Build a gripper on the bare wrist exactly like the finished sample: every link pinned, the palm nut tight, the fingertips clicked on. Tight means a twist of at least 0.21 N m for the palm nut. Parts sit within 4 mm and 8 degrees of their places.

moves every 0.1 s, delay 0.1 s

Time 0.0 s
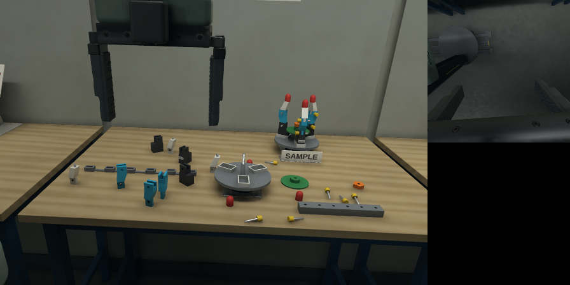C521 R487524337500600500600500495110e398458352

hold
B500495500
B500483500
B500467500
B500454500
B500448500
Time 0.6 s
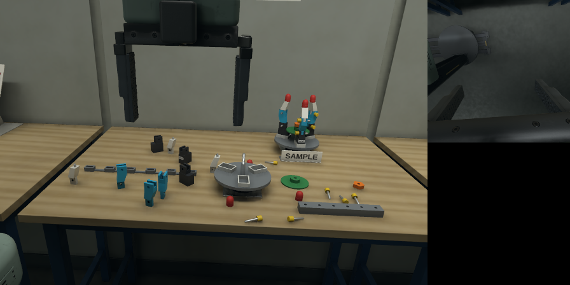C521 R500524336500600500600500495110e411458352

B500449500
B500455500
B500467500
B500483500
hold
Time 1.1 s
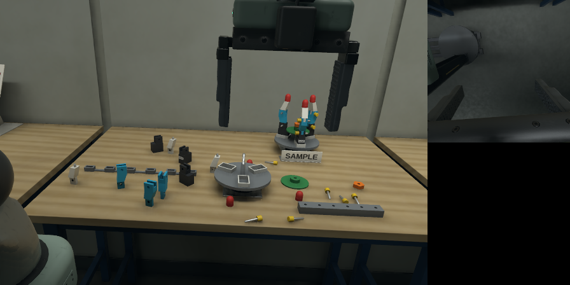C521 R521524335500600500600500495110e432458351

hold
hold
hold
hold
R500501500
R500505500e500505500
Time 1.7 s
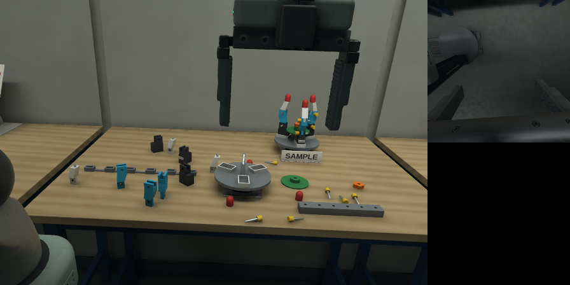C521 R520524335500600500600500495110e432458351

R500513500e500513500
R500520500e500519500
R500525500e500521500
R500525500e500521500
R500522500e500521500
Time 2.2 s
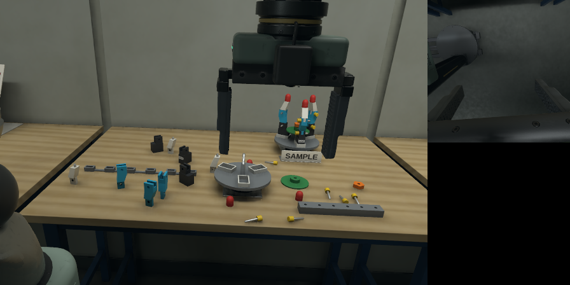C521 R520535335500600500600500495110e432467351

R500520500e500521500
R500519500e500521500
R500515500e499520500
R500508500e499513500
hold
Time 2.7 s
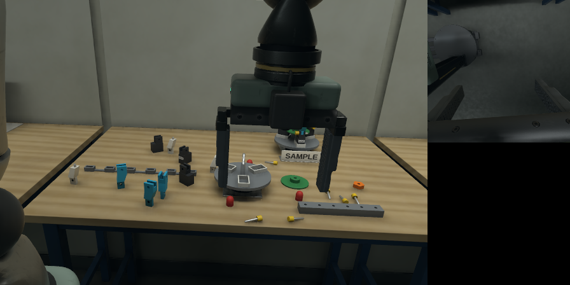C521 R520544335500600500600500495110e432478351

hold
hold
hold
R501500504500499500500
R503501511500498500500
R506502526500495500500
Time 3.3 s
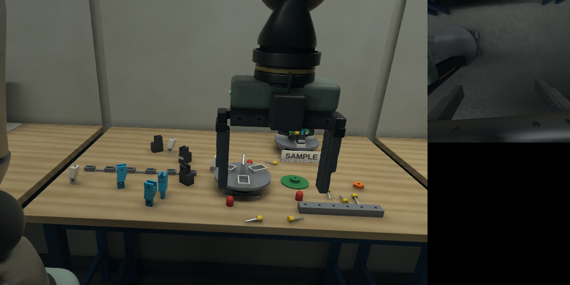C521 R521544336500600500600500496110e432478351

R508502541500492500500
R508502552500490500500
R506503557500489500500
R503504559500489500500
R500503560500489500500
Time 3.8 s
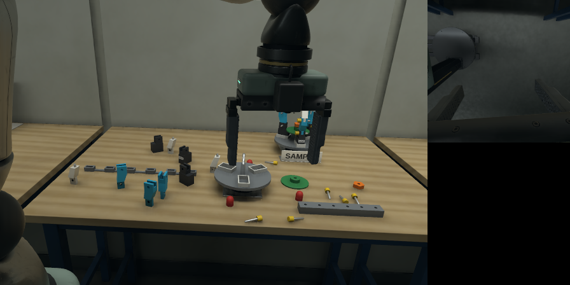C521 R525545362500600500599500514110e435479356

R496503560501488500500
R492504560501488500500
R488503560500489500500
R485503560500489500500
R482503555501490500500
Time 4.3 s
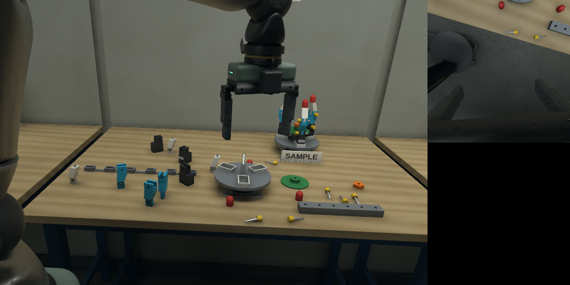C521 R521547399500600499593500537110e438480364

R482502547501491500500
R487501531500494500500
R493502517500497500500
R497501506
hold
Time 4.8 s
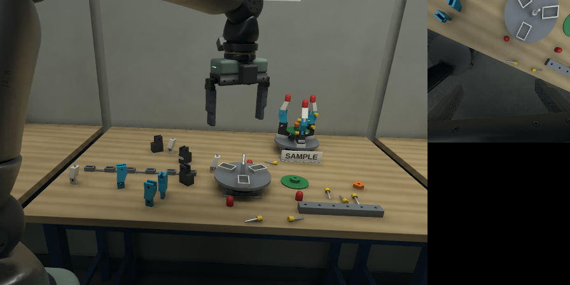C521 R515548414500600500589500546110e438481368

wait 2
R500500500
R500500501 B500501499
R499500502500499500500 B500501498
R498500503 B500500496
R498500503500499500500 B500499495
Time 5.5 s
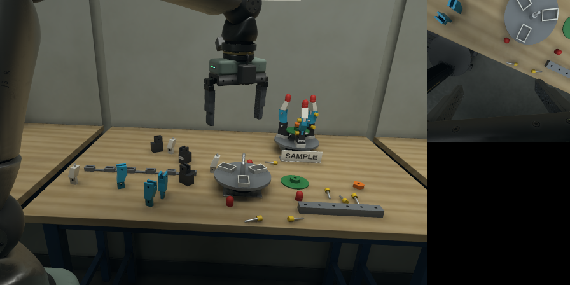C521 R514548414500600500589500546110e437481368

R497500504500499500500 B500500494
R496500505500499500500 B500500493
R495500505500498500500 B500500492
R496500506500498500500 B500500491
R494500507500498500500 B500500490
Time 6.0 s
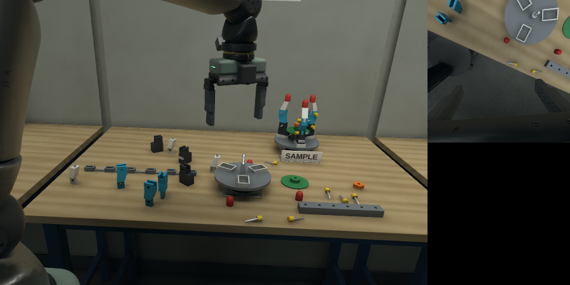C521 R515548414500600500589500546110e438481367

R494500508500498500500 B500500489
R494500508500497500500 B500500488
R493500509500497500500 B500500487
R492500510500497500500 B500500486
R492500511500497500500 B500500485
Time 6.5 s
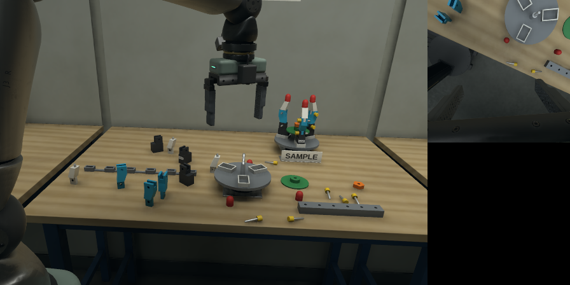C521 R515548414500600500589500546110e438480367

R491500511500497500500 B500500484
R491500511500497500500 B500500483
R490500512500497500500 B500500482
R490500513500496500500 B500500481
R490500513500496500500 B500500481
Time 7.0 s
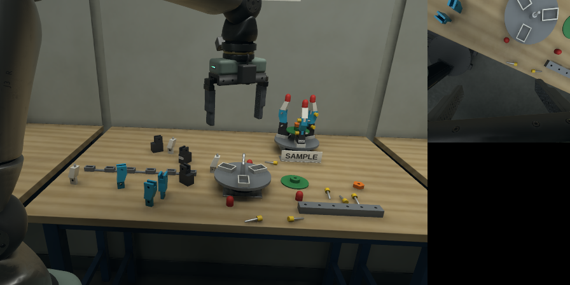C521 R515548414500600500589500546110e438480366

R490500513500496500500 B500500480
R489500514500496500500 B500500479
R488500514500496500500 B500500478
R488500515500496500500 B500500478
R488500515500495500500 B500500478
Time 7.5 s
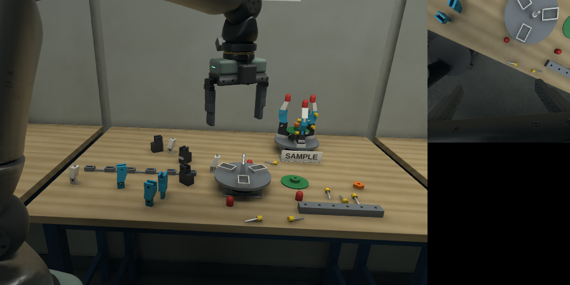C521 R515548414500600500589500546110e439480365

R488500515500495500500 B500500478
R488500515501496500500 B500500477
R487500516501496500500 B500500476
R487500516500495500500 B500500476
R487500516500495500500 B500500476
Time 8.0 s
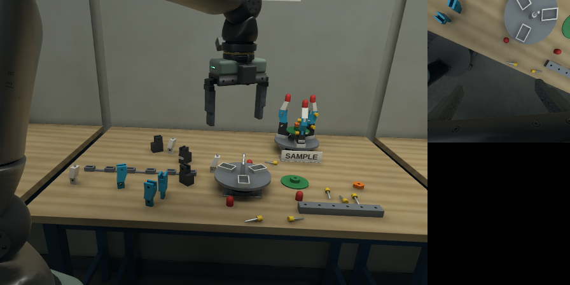C521 R515548414500600500589500545110e439480364

R487500517500495501500 B500500476
R487500517500495501500 B500500476
R488500516500495500500 B500500475
R487500516500495500500 B500500475
R487500516500496500500 B500500476
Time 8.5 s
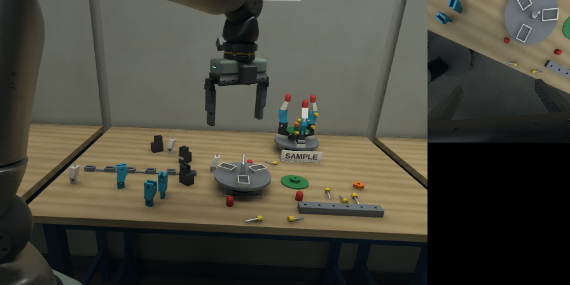C521 R515548413500600500589500546110e441480363

R487501517500496500500 B500500476
R487500516500495500500 B500500476
R487500516500495500500 B500500476
R487500516500495500500 B500500476
R487500516500495500500 B500500476
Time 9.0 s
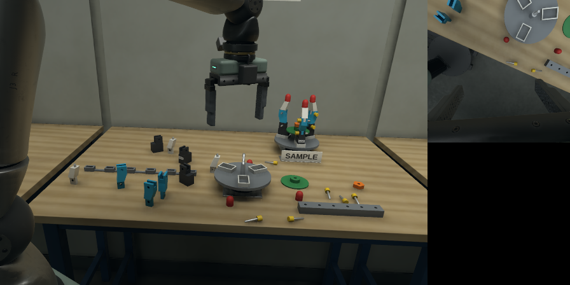C521 R515548413500600500589500545110e441480362

R488500516500495500500 B500500477
R488500515500496500500 B500500478
R488500514500496500500 B500500478
R488500515500496500500 B500500478
R489500515500496500500 B500500479
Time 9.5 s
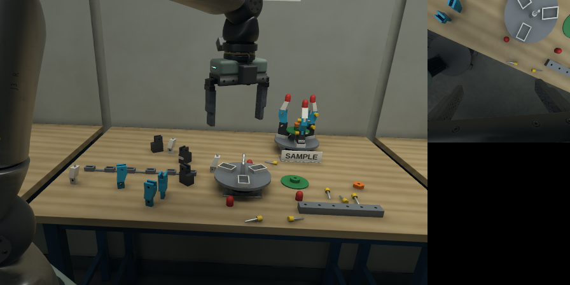C521 R515548413500600500589500545110e442480361

R490500514500496500500 B500500480
R490500513500496500500 B500500480
R490500512500496500500 B500500481
R490500512500496500500 B500500481
R491500512500496500500 B500500482
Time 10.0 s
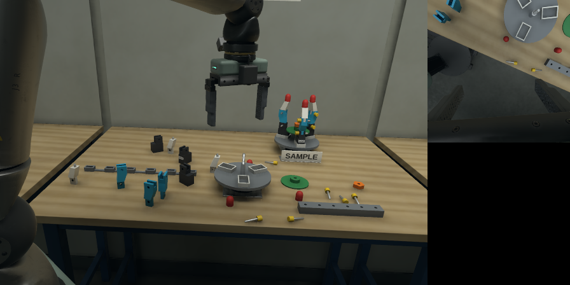C521 R515548413500600500589500545110e442480360

R492500511500497500500 B500500483
R492500511500497500500 B500500485
R492500510500497500500 B500500486
R492500510500497500500 B500500486
R493500509 B500500487
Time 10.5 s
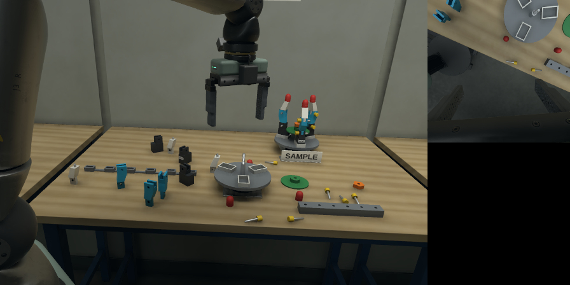C521 R515548413500600499589500545110e443480360

R494500508501498500500 B500500488
R495500507501498500500 B500500489
R495500506500498501500 B500500490
R495500506 B500500491
R496500506500498500500 B500500492
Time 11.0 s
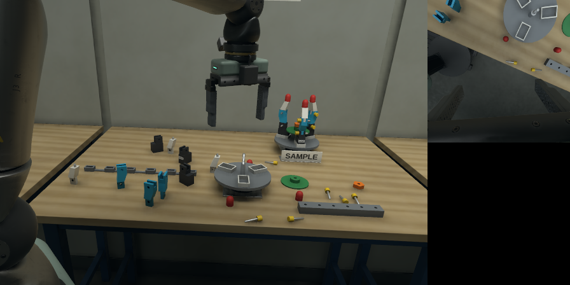C521 R515548413500600500589500545110e444480359

R497500504 B500500494
R497500503 B500500495
R498500503500499500500 B500500496
R499500502 B500500497
R499500501
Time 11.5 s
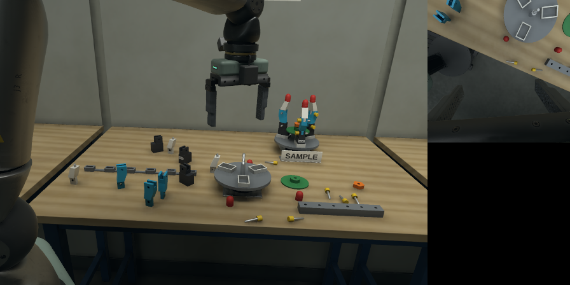C521 R516548413500600500589500545110e444480359

B500500499
hold
hold
hold
R498503503500499500500
R495508508500498500460
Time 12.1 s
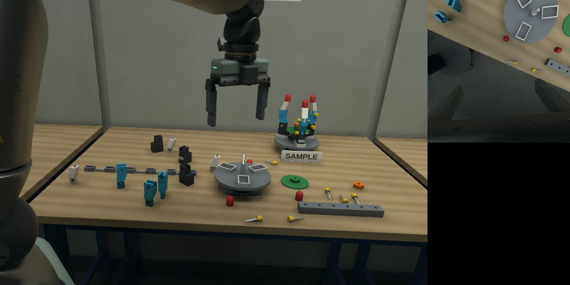C521 R515549413500600500589500545110e444480359

R487519518500496500460
R480529529500494500460
R475537537500492500464
R472541540500492500500
R470542541500491500500
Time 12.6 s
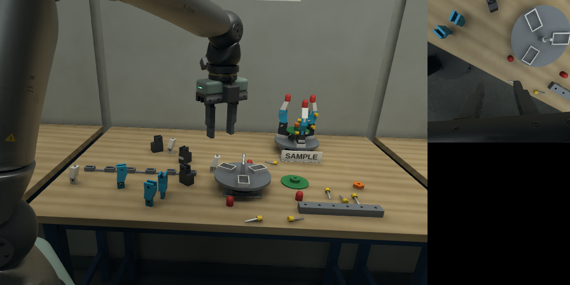C521 R504565430500600500583500555044e446481365

R470542542500491500500
R471542542500491500500
R472542541501491500500
R474538538501492500500
R477533532500493500500
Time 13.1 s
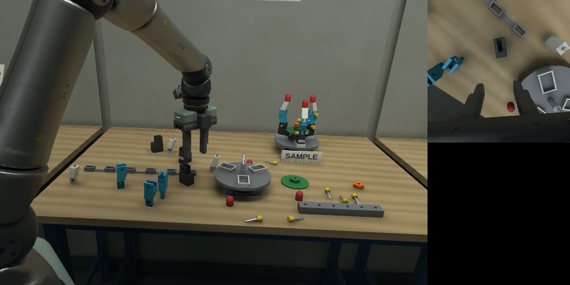C521 R489588452500600500573501569044e454488380

R485522522500495499500
R492511512
R497503504501499500500
hold
hold
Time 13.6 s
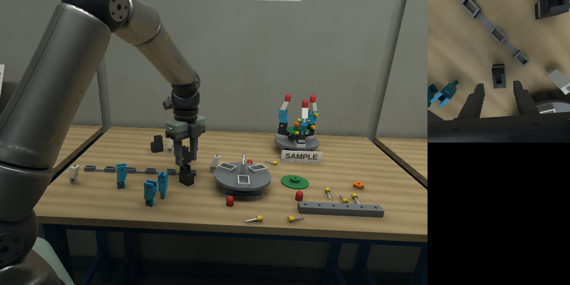C521 R484595459500600500569500573044e455491386

hold
R500503500
R500506500
R500514500
R501521500
R501524501
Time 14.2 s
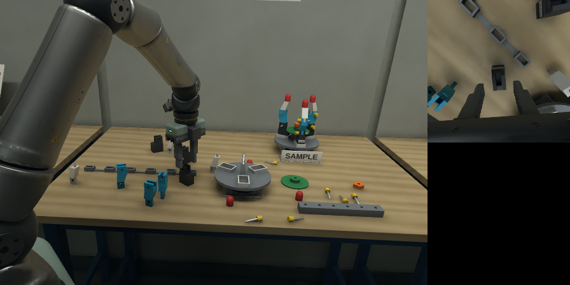C521 R484599459500600500569500572044e457493388

R500523500
R500516500
R500508500
hold
R500501500
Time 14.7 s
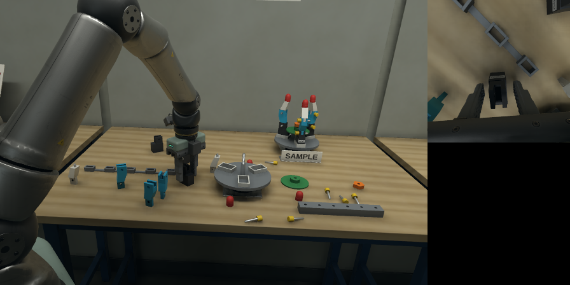C521 R485608459500600500569500573044e459496391

hold
hold
R500500500500501500460
R500500500500501500460
R500500500500500500464
hold
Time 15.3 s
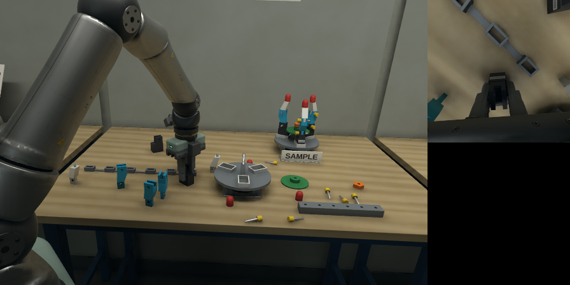C521 R485608459500600500569500572023e459496391

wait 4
R501496500
R504489500500499500500
R516476500501497499500
R530465501501494497500
R546463502502491495500
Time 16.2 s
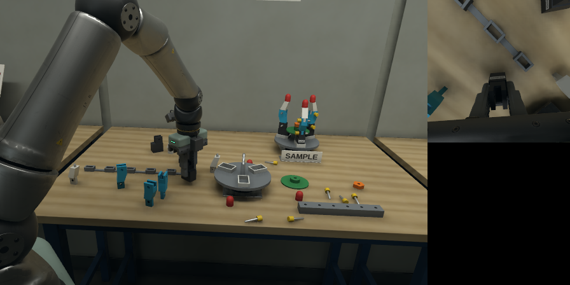C521 R490600459501600501567498574023e459494387

R555469503502490494500
R550484502502491494500
R537498502502493495500
R521504501
R508505500501499499500
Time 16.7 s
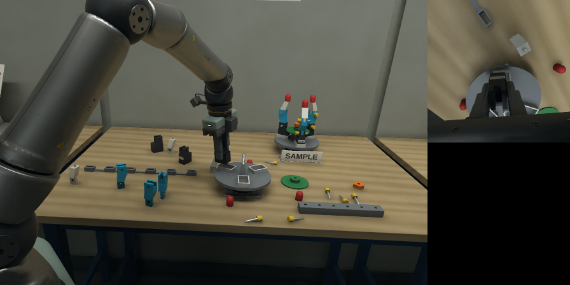C521 R514591460510599505554490584023e466496386

R501503500
hold
hold
hold
R500501500
R500503501
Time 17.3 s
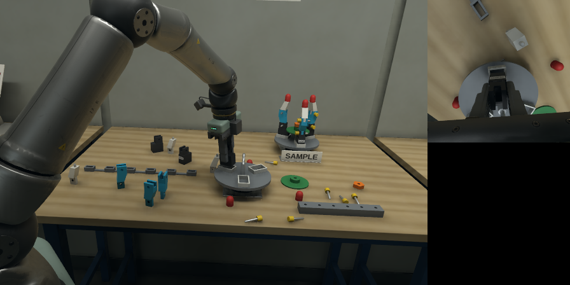C521 R515592460511599506554489584023e466497386

R500503501
R499503501499499500500
R499502500
R498501499500500500500
R497500499
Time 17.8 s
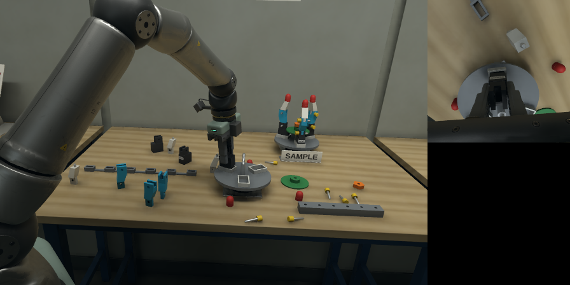C521 R514593460511599505553490584023e466497386

R498501500
R499502500499500501500
R500503499498500503500
R500505500498500505500
R500505500497500505500
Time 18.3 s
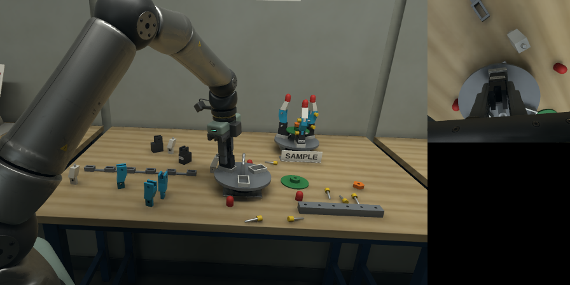C521 R514594460507600504554493584023e468498387

R501504500497500505500
R501504500497500505500
R501504500498500504500
R501503500
R501502500
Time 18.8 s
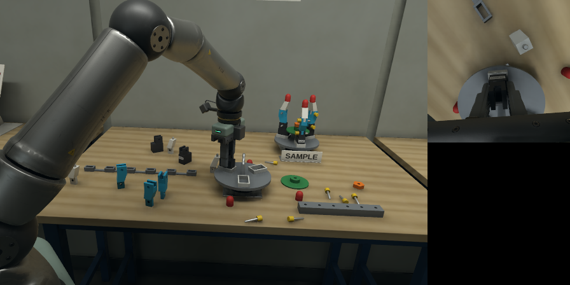C521 R515596460500600500554500584023e472502389

R500501500
hold
hold
R500501500500500500510
R500501500500500500509
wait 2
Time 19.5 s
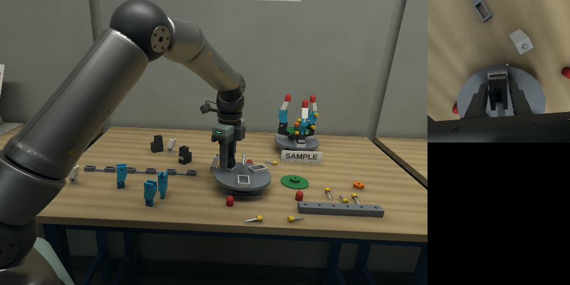C521 R515597460500600500554500584032e472502389

hold
hold
R500495500
R500489500
R500478500
R499469500
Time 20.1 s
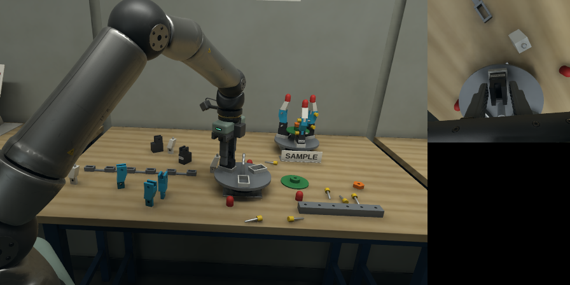C521 R515592460500600500554500584032e470501388

R497471502500503500500
R494479506500508500512
R486491515500519500500
R478502522500530500500
R473509528500538500500
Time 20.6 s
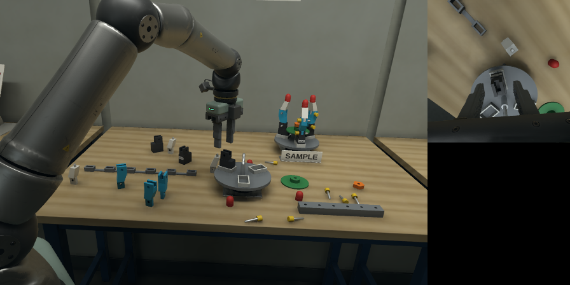C521 R509583466500600500575500566044e465499391

R470512530500542500500
R469513531500543500500
R469513531500544500500
R469513531500544500500
R468513531500543500500
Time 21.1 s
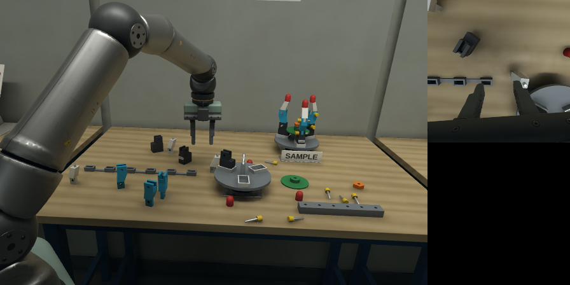C521 R492590484500600500599500489044e456505405

R471513528501540500500
R475511524501535500500
R483506517500524500500
R491504509500513500500
R497502503
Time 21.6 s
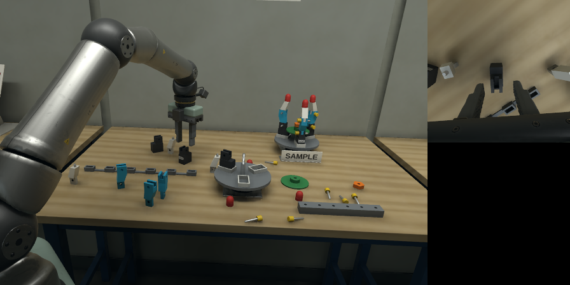C521 R481595495500600500579499439044e449510414

hold
R500500500500500500500
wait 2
R500502500
R500506501
R501514501500500501500
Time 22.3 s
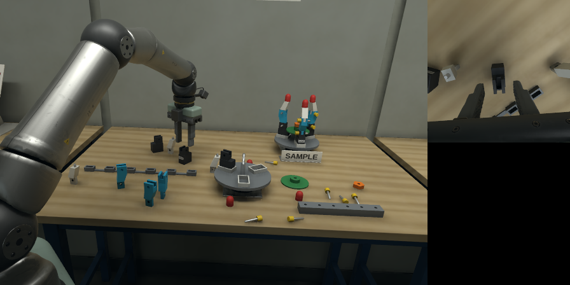C521 R481596495500600500579500438044e449511415

R501521501
R501524500
R500523500
R500516500
R500508500
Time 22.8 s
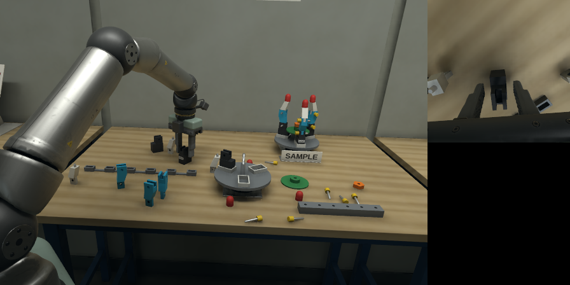C521 R481607495499600500579500438044e451515417

hold
R500501500
hold
hold
R500500500500500500460
R500500500500500500460
